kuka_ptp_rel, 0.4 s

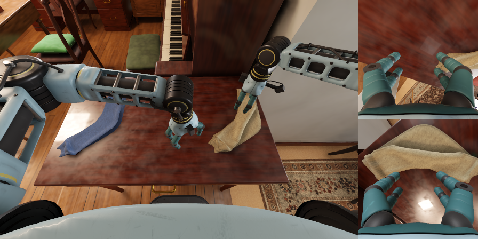R joints 97 53 -109 95 92 -76 -110, 505 -265 231, 2 -1 -100, -88 48 -2, 70, tips 19 -43 131, 19 43 131, -19 43 131, -19 -43 131. L joints 86 20 -97 114 -99 78 36, 352 -24 230, 3 -11 -99, 53 -84 10, 70, tips 18 43 131, 19 -43 131, -19 -43 131, -19 43 131. Torso joints 691. Base. Head 0 58. Camera 123 -2 705, 53 0 -85, 0 -100 0

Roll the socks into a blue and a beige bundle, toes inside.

R: PTP_REL {A1 1.39, A2 2.74, A3 -1.81, A4 18.37, A5 -4.21, A6 0.69, A7 30.51}
R: GRIP(70.1)
L: PTP_REL {A1 1.00, A2 19.22, A3 -1.54, A4 11.50, A5 -0.53, A6 0.43, A7 -6.96}
L: GRIP(70.7)
